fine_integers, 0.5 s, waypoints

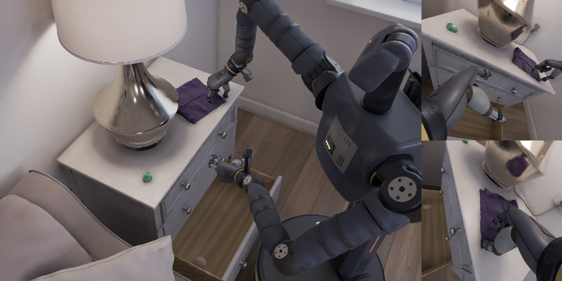R 284 -596 757, 2 0 -100, 100 3 2, 23, tips 15 20 124, 15 73 125, 6 44 75, -10 41 66, -21 39 59. L 331 -287 761, -42 -78 -47, -91 39 17, 96, tips 15 12 123, 24 -106 124, 6 -106 125, -10 -40 66, -21 -39 59. Camera 692 662 2007, -19 -63 -75, -96 28 1
28360,-59555,75706,21803,22410,210,2296,1492,2026,12403,1535,7268,12520,614,4374,7463,-1008,4074,6623,-2109,3887,5944,33072,-28701,76071,12479,-17011,5415,9600,1477,1214,12290,2401,-10571,12432,613,-10641,12543,-955,-3988,6571,-2087,-3877,5923

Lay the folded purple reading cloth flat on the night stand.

28360,-59505,75020,21793,22416,206,2334,1505,2023,12399,1490,7346,12559,676,4383,7435,-1017,3982,6627,-2153,3878,5907,33078,-28718,76078,12498,-16966,5472,9600,1557,1226,12291,2405,-10572,12452,617,-10659,12541,-960,-3979,6570,-2137,-3883,5823
